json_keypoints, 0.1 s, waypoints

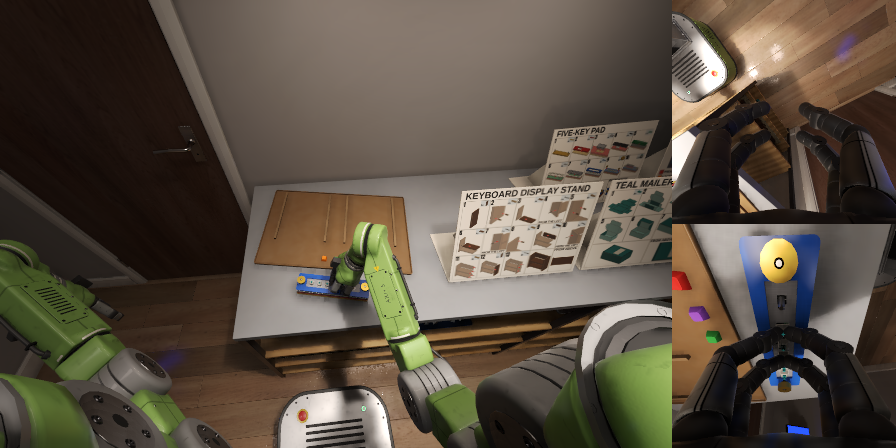R 435 -43 52, 6 28 -96, -98 21 0, 0, tips 18 -7 145, 18 7 145, -18 5 144, -18 -5 144. L 363 535 139, 0 0 -100, 54 84 0, 31, tips 18 23 147, 18 -23 147, -18 -24 146, -18 23 146. Base. Head -6 52. Camera 106 -6 769, 61 -6 -79, -10 -100 0
{"right": {"points": [428.0, -77.1, 167.1, 445.1, -45.0, 52.3, 425.6, -40.8, 52.3], "thumb": [18.2, -7.3, 144.9], "index": [18.4, 7.3, 144.7], "middle": [-18.4, 4.9, 143.6], "ring": [-18.4, -5.0, 143.8]}, "left": {"points": [362.4, 534.5, 259.0, 376.2, 556.1, 139.0, 348.9, 513.2, 139.0], "thumb": [18.4, 23.4, 146.7], "index": [18.4, -23.4, 147.0], "middle": [-18.4, -23.6, 146.4], "ring": [-18.4, 23.0, 146.2]}, "base": [0.0, 0.0, 0.000], "head": [-0.096, 0.909]}

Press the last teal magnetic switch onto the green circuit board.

{"right": {"points": [427.3, -77.9, 162.1, 444.8, -45.6, 47.4, 425.3, -41.0, 47.4], "thumb": [18.1, -2.3, 142.8], "index": [18.4, -0.5, 141.2], "middle": [-18.4, -0.3, 141.5], "ring": [-18.4, 0.7, 141.6]}, "left": {"points": [363.2, 534.2, 258.9, 376.8, 556.4, 139.0, 349.2, 512.6, 138.9], "thumb": [19.1, 23.4, 146.6], "index": [18.4, -23.3, 147.0], "middle": [-18.4, -23.7, 146.3], "ring": [-18.4, 23.3, 146.3]}, "base": [0.4, 0.3, -0.001], "head": [-0.109, 0.906]}
